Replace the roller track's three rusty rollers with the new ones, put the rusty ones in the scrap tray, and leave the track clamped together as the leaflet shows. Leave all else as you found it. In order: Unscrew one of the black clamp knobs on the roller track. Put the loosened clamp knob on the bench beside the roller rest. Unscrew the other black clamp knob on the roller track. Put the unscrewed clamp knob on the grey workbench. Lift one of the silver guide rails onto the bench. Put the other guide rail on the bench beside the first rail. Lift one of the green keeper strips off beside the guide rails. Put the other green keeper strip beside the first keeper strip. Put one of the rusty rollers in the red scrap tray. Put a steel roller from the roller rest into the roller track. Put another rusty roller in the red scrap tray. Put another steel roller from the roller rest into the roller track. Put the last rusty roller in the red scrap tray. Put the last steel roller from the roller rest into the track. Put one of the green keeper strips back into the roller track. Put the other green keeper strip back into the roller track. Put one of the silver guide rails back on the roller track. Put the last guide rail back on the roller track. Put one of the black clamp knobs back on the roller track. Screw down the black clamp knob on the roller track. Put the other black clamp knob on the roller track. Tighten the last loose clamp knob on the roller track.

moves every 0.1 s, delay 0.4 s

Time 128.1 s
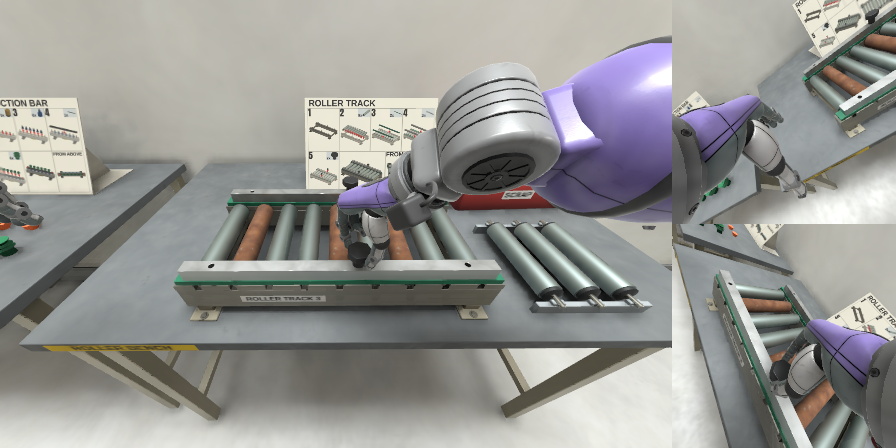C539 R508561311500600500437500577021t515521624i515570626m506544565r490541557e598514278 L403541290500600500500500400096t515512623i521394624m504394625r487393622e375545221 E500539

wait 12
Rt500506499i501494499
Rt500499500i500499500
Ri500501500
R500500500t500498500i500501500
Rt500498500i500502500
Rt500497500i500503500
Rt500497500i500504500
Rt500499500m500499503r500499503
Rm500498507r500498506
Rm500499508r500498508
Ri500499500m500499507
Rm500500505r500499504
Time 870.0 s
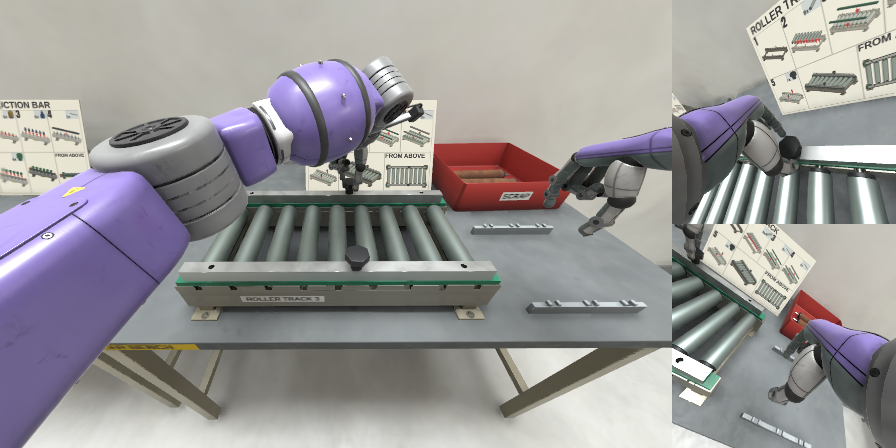C538 R590550321500600500499500600036t515512624i515582626m507544574r490541566e626526235 L508563371500600500550500414027t515482625i515424626m507456572r490460565e465524298 E500539

hold
hold
hold
L500500500500499500500
hold
L500500500500499500500
L500500501500499500500
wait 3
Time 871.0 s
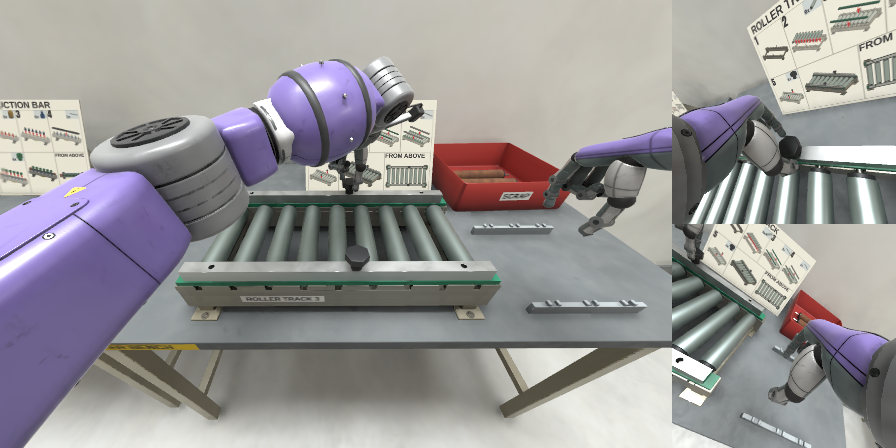C538 R590550321500600500499500600036t515512624i515582626m507544574r490541566e626526235 L508563371500600500551500414027t515482625i515424626m507457574r490460566e465524298 E500539

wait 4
Lt500495500i500506500
hold
Lt500495500i500506500
Lt500500499i500506500
Lt500494499i500507499
Lt501487498i502513497m500500497r500500497
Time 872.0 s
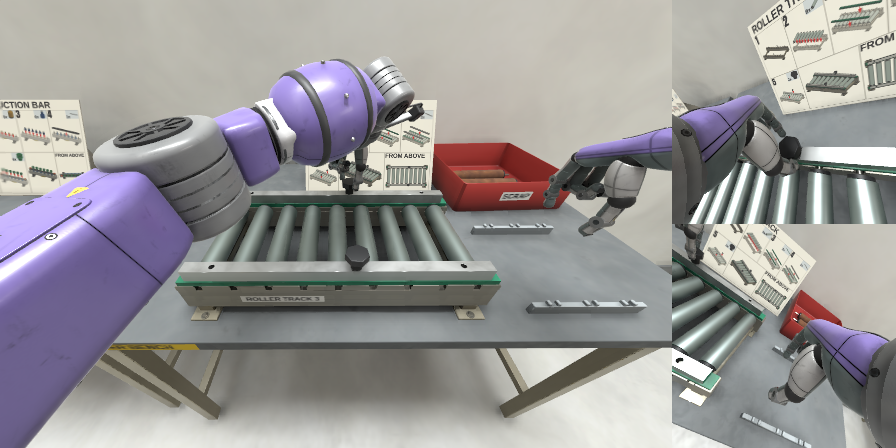C538 R590550321500600500499500600036t515512624i515582626m507544574r490541566e626526235 L508563371500600500552500414026t515482625i515425626m507457574r490460566e466524298 E500539

Lt501481496i502518494
Lm500500497r500500497
Lt501480496i502518495m500500497r500500497
Lm500500497
Lm500500497r500500497
Lm500500497r500499497
